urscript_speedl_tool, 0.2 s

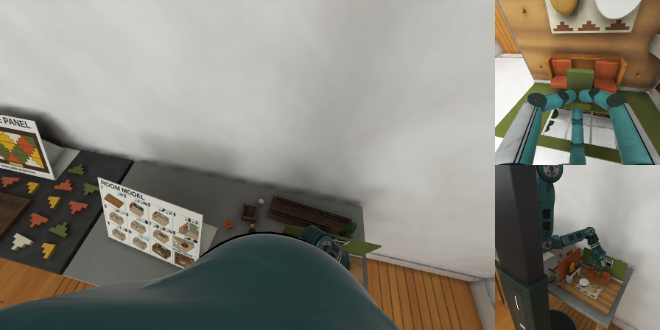R 284 796 142, 23 95 21, -72 2 70, 12, tips 0 -12 150, 10 6 149, -17 10 152. Base. Camera 922, 0 83 55, 100 0 0

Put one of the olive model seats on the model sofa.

speedl(in_tool([0.002, 0.012, 0.021, -0.13, -0.05, -0.10]), a=5)
rq_move(255)
set_thumb([0.000, 0.000, 0.000])
set_index([0.000, 0.000, 0.000])
set_middle([0.000, 0.000, 0.000])
set_base([0.000, 0.000, 0.00])
